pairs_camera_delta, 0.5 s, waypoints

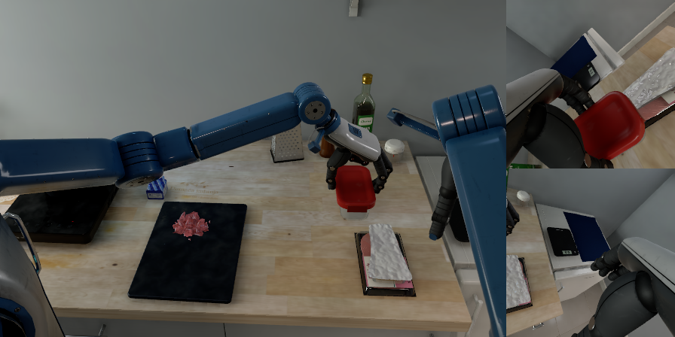R 380 73 837, 4 81 59, 76 -41 51, 136, tips 21 -15 175, 30 148 177, 6 149 178, -18 150 173, -40 147 146. L 270 41 1224, 5 74 68, -100 -1 8, 93, tips 21 -9 177, 34 -123 178, 9 -123 178, -15 -61 79, -31 -60 72. Camera 916, -4 -81 -59

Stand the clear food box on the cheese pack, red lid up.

R: position x=-1 y=+0 z=+0 rotation rx=+0.0 ry=+0.1 rz=-0.1 thumb thumb_x=+0 thumb_y=+0 thumb_z=+0 | L: position x=+39 y=+72 z=-93 rotation rx=-0.1 ry=+0.1 rz=+0.1 grip=-15 thumb thumb_x=+1 thumb_y=-16 thumb_z=+0 index index_x=-1 index_y=+8 index_z=+0 middle middle_x=+0 middle_y=+9 middle_z=-1 ring ring_x=+0 ring_y=-1 ring_z=+0 little little_x=+1 little_y=+1 little_z=+0
